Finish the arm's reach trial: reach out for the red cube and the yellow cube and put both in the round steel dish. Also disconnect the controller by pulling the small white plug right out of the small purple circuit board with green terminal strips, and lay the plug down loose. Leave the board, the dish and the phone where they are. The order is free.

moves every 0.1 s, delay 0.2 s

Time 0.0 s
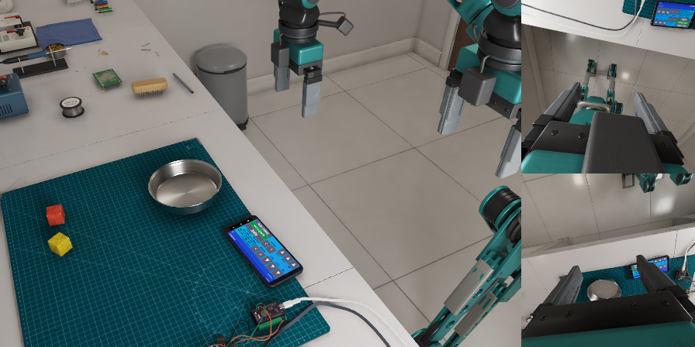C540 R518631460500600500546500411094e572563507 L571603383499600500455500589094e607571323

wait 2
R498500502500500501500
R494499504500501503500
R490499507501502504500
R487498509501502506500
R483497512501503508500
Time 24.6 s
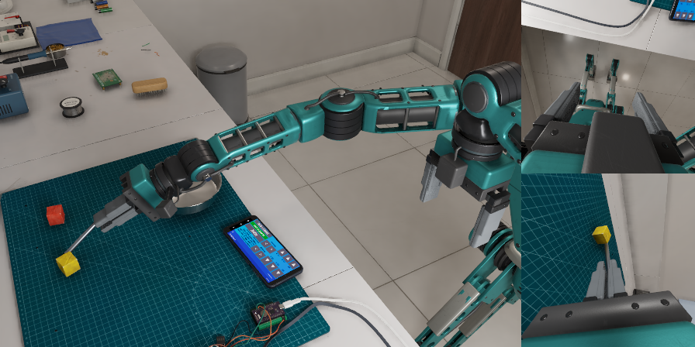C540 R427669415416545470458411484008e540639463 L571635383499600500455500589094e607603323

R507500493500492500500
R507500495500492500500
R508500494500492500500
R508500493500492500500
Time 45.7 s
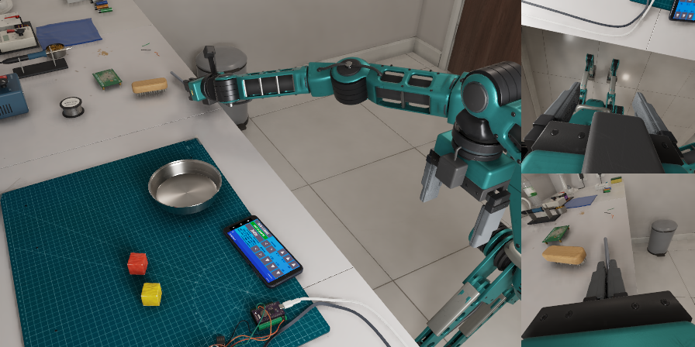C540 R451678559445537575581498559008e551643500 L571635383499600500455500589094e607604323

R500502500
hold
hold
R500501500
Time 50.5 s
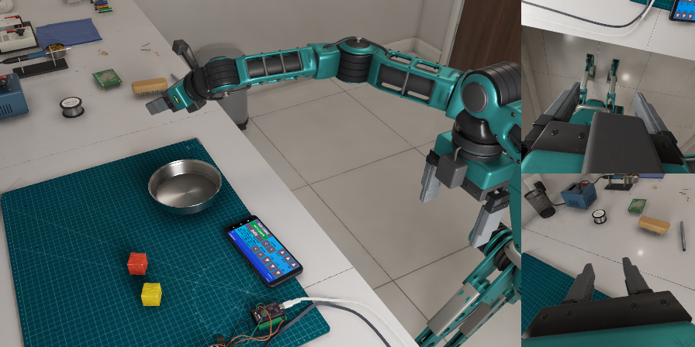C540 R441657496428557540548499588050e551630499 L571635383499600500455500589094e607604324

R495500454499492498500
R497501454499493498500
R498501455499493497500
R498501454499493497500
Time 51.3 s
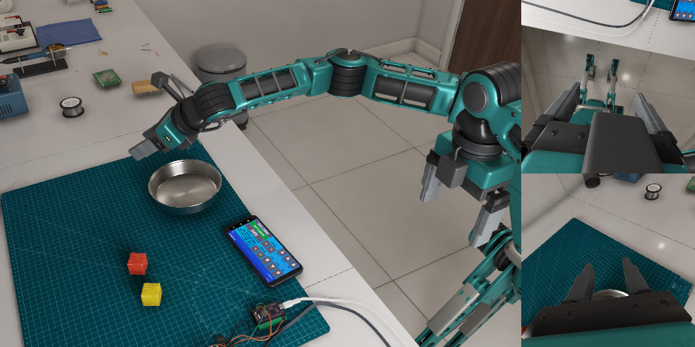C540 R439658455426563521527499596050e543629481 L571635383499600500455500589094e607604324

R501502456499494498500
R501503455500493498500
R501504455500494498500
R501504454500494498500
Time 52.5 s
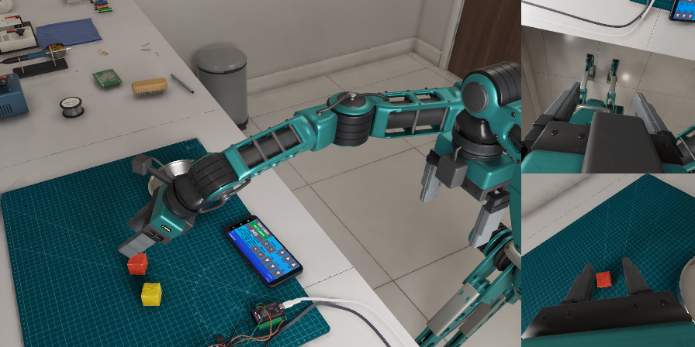C540 R442668403428569503504500600050e541633445 L571635383499600500455500589094e607604324

hold
hold
hold
R500501500500500500494
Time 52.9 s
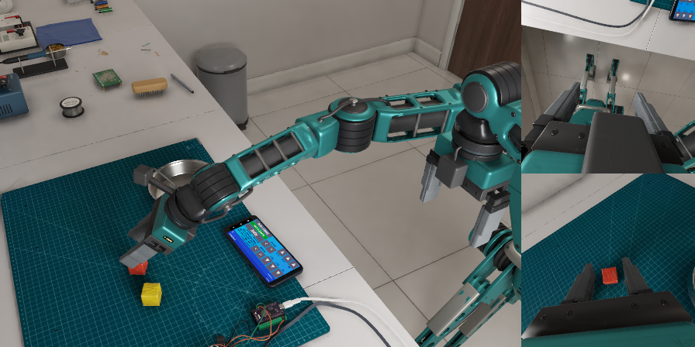C540 R443669401428569503503499600050e542634443 L571635383499600500455500589094e607604324

R499503500
R499505500
R500507500
R500508500
R499509500
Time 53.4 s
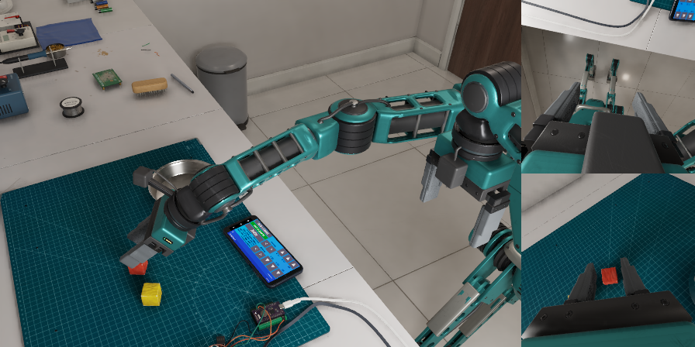C540 R443671401428569503503499600044e542635443 L571635383499600500455500589094e607604324

R499510499
R500511499
R500509500
R500507501
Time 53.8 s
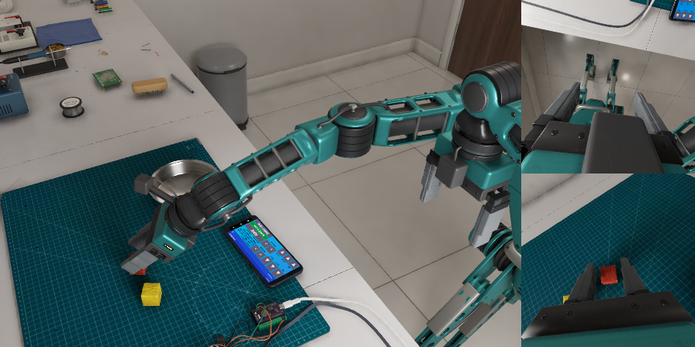C540 R442675401428569503503499600044e542637442 L571635383499600500455500589094e607604324

R499505500
R499504500
hold
hold
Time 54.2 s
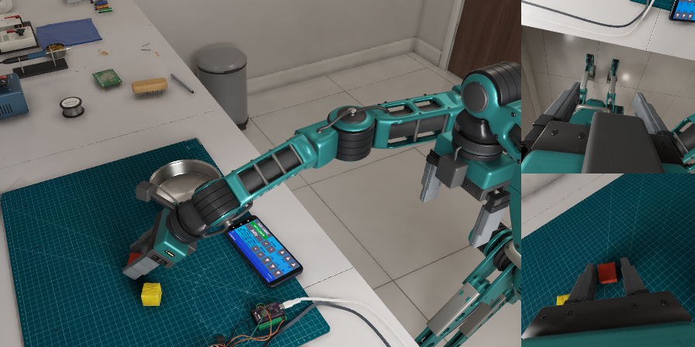C540 R442678401428569503503499600044e542638442 L571635383499600500455500589094e607604324

hold
R500500500500500500477
hold
hold
hold
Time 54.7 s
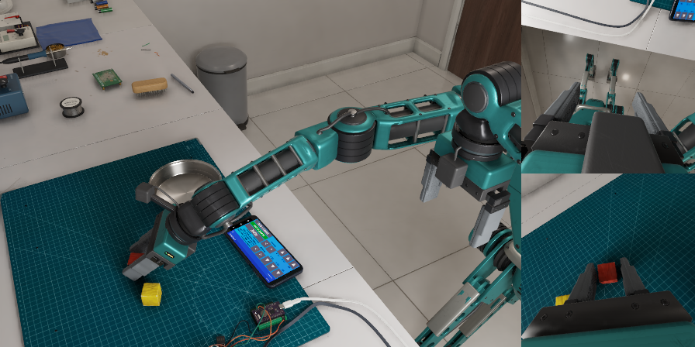C540 R442679401428569503503499600034e542638442 L571635383499600500455500589094e607604324

hold
hold
hold
R500500500500500500490
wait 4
R500496500
R500491501
R500486502
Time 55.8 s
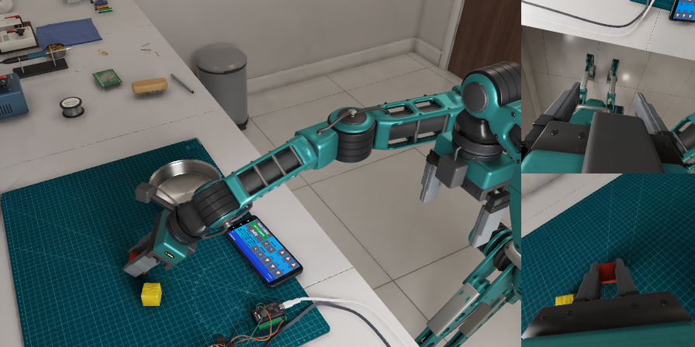C540 R442678401428569503503499600027e542638442 L571635383499600500455500589094e607604324

R500483504
R501480508
R503479512
R505480517
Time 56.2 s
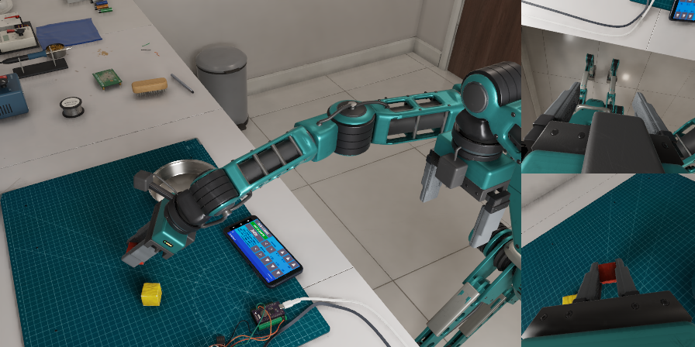C540 R442671403428569503503499600027e541634445 L571635383499600500455500589094e607604324

R507483520
R508487522e499489532
R509491523500500499500
R510495524
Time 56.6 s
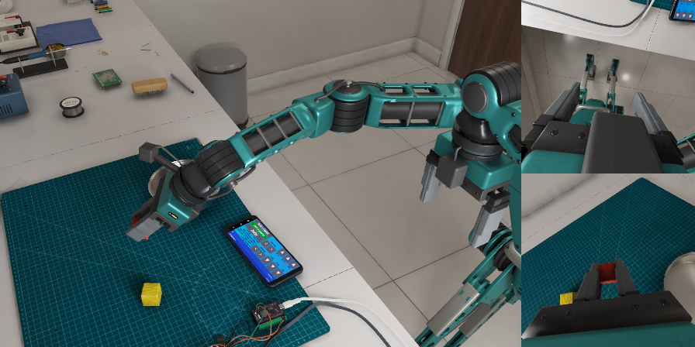C540 R445663411428569503503499600027e540630459 L571635383499600500455500589094e607604324

R510499525
R509499525
R508499525
R509500526
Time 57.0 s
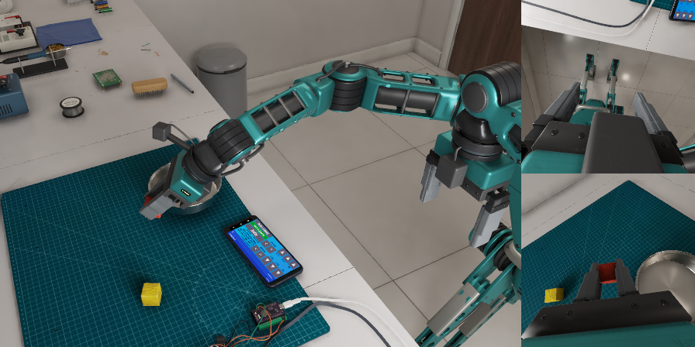C540 R450662422428569503503499600027e541628473 L571635383499600500455500589094e607604323

R509502526
R509501526
R508501526
R508501526
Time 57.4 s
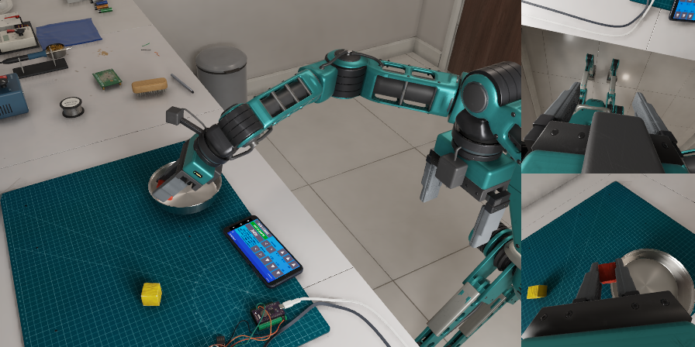C540 R454662434428569503503500600027e544629485 L571635383499600500455500589094e607604323

R509501526
R509502526
R509505525
R508511523
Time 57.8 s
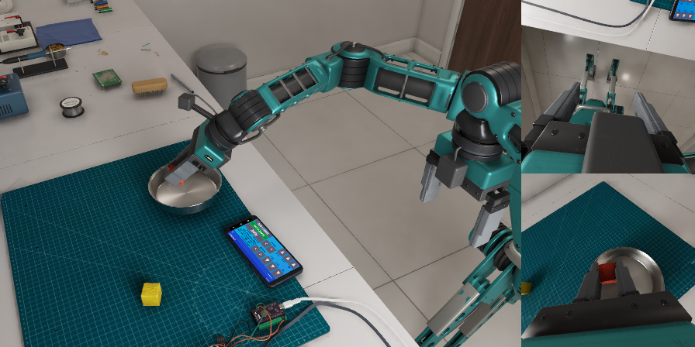C540 R457662446428569503503500600027e549630496 L571635383499600500455500589094e607604323

R507516520
R504518511
R501518503
R500514500
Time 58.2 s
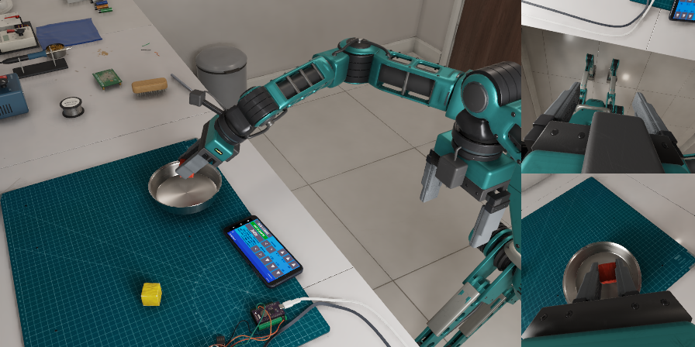C540 R460668454428570503503499600027e553633503 L571635383499600500455500589094e607604323

R500510500
hold
R500501499
hold
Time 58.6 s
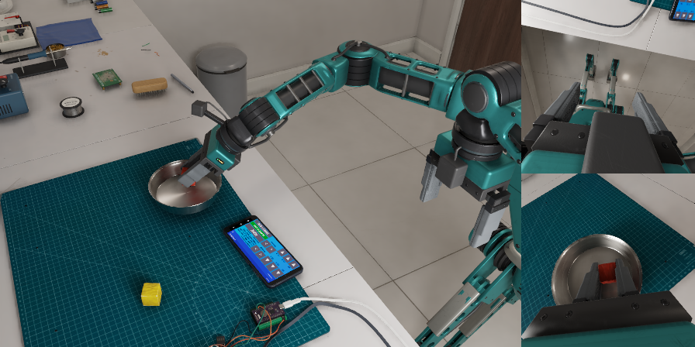C540 R460673454428570503503499600027e553634503 L571635383499600500455500589094e607604323

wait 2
R500501500
hold
R500502500
R500502500
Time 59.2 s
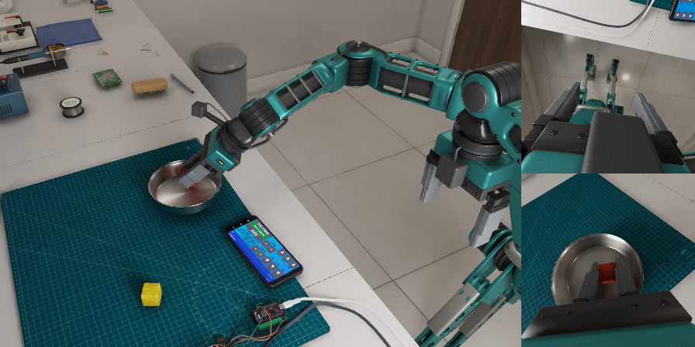C540 R460673454428570503503499600027e553634503 L571635383499600500455500589094e607604323

R500502501
hold
R500501500
R500501500
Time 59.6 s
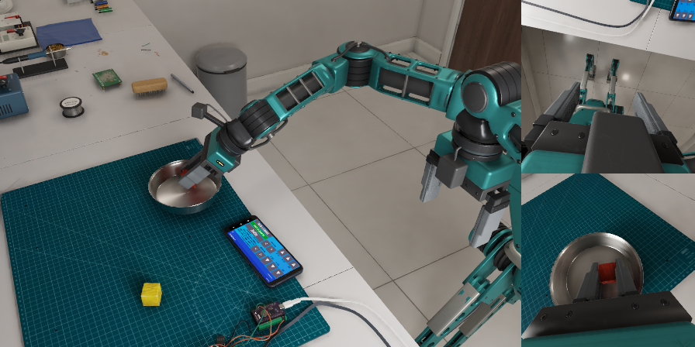C540 R460674454428570503503499600027e553634503 L571635383499600500455500589094e607604323

R500501500
R500501500
R500501500
R500501500
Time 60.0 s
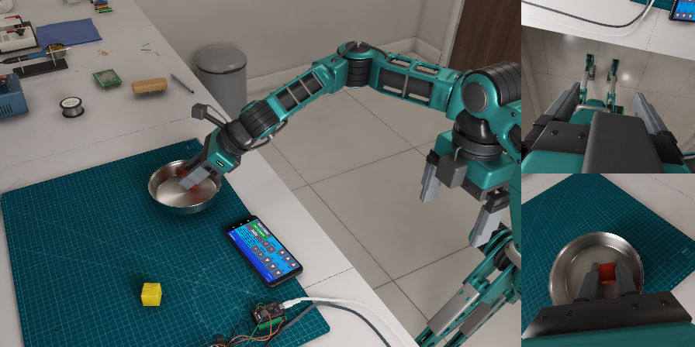C540 R460674454428570503503499600027e553635503 L571635383499600500455500589094e607604323

R500502500
hold
R500501500
R500501500
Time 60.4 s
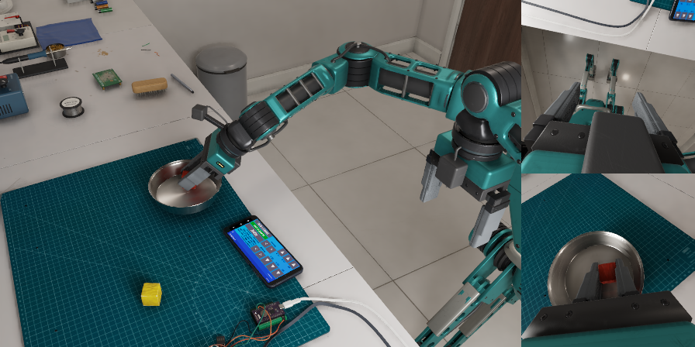C540 R460675454428569503503499600027e553635503 L571635383499600500455500589094e607604323

R500502500
hold
R500500500
R500501500
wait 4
R500501500500500500517
hold
hold
hold
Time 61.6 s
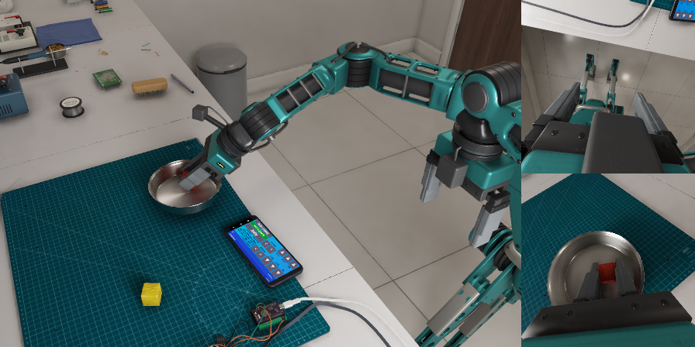C540 R460675454428569503503499600034e553635503 L571635383499600500455500589094e607604323

hold
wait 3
R500499500
hold
R500499500
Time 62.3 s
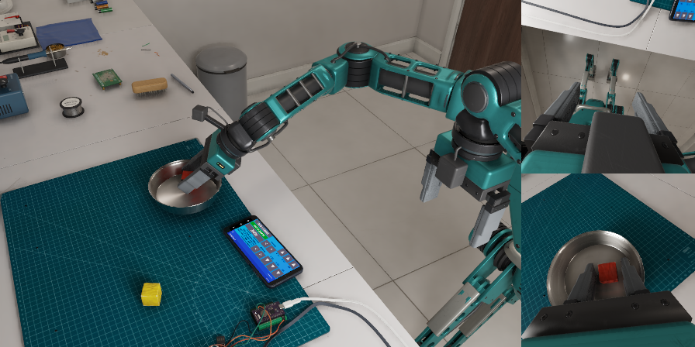C540 R460675454428569503503499600044e553635503 L571635383499600500455500589094e607604324

hold
hold
R500496500
R500491500
R500486499
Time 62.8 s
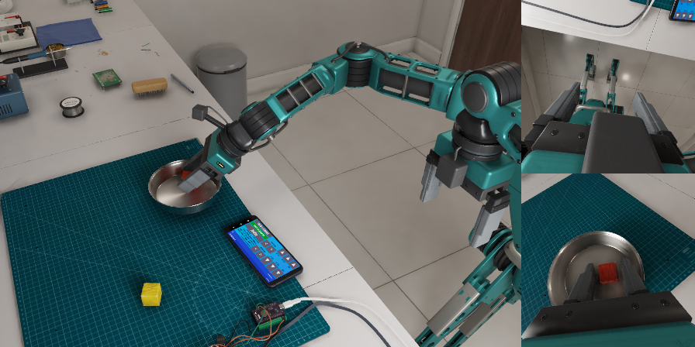C540 R460674454428569503503499600044e553635503 L571635383499600500455500589094e607604324

R499482498
R497480492
R496480484
R496484477
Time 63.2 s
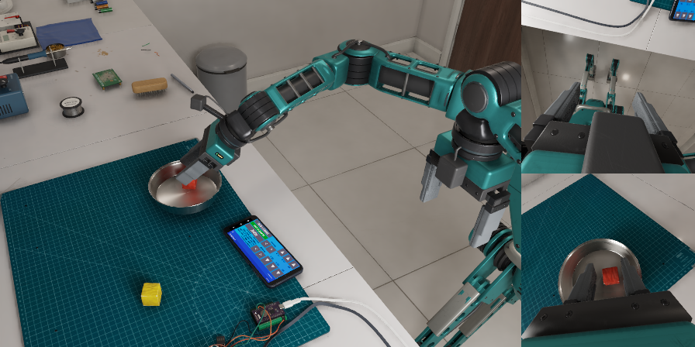C540 R460667452428569503503500600044e552633502 L571635383499600500455500589094e607604323

R495489472
R496495471
R497499471
R497501471500499500500
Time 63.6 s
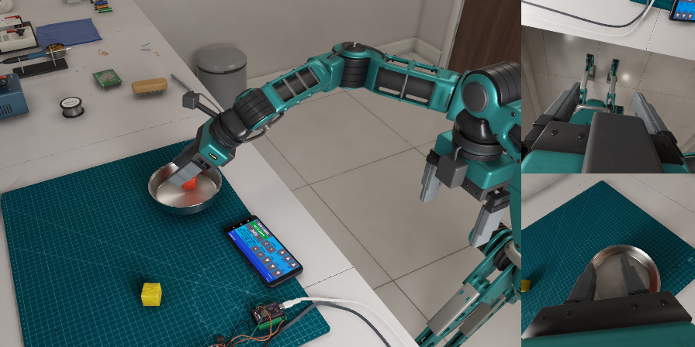C540 R458662441428570503503499600044e547631493 L571635383499600500455500589094e607604324

R496501470
R496500470
R496500469500499500500
R496500470e494496475
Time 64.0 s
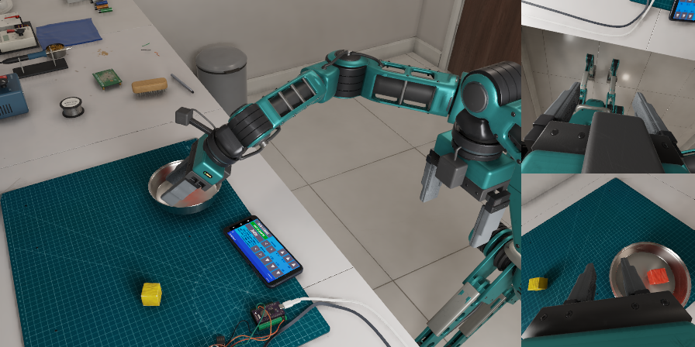C540 R456662427428570502502499600044e543630482 L571635383499600500455500589094e607604324

R497499471500499501500e495495476
R497499470
R496501470
R496501470
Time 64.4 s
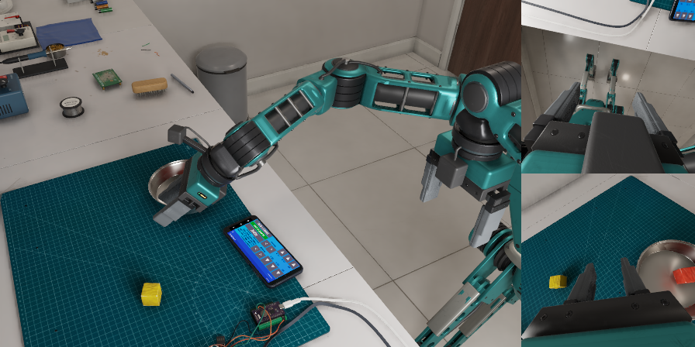C540 R455662414428569501501499600044e541629470 L571635383499600500455500589094e607604324

R496501470500499500500
R496503470
R496506470
R496508471
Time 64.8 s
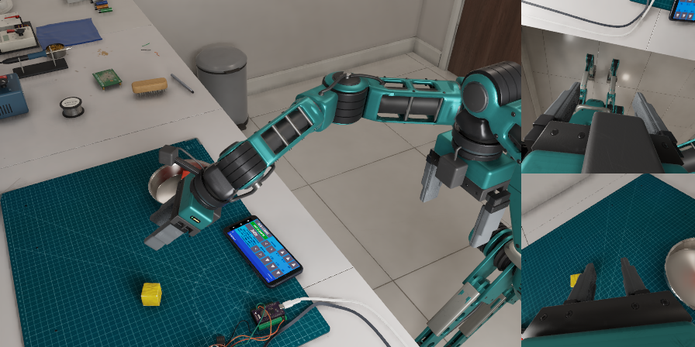C540 R453663400428570501500499600044e540630456 L571635383499600500455500589094e607604324

R496510472
R497510476
R499509480
R499507486
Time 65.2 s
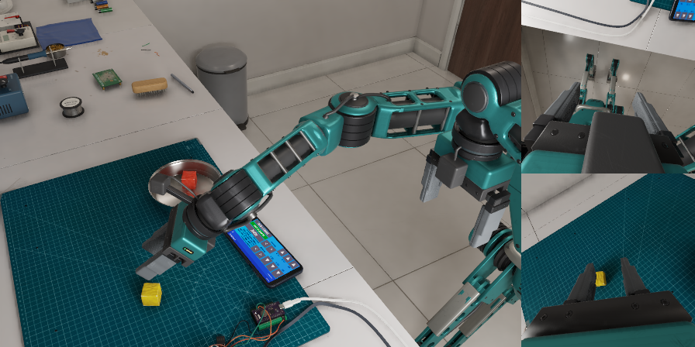C540 R452667388428570501500499600044e542632441 L571635383499600500455500589094e607604324

R499505490
R499503495
hold
hold
